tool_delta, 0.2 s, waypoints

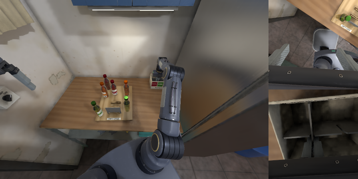R 233 625 677, 0 100 0, 100 0 -3, 2. L -425 233 198, 0 100 0, 91 0 42, 110. Base. Head -25 48. Camera 706, 0 75 67, 100 0 0

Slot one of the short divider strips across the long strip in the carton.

R500500498500500500498 L500500500500500500500 B500500500 E503500
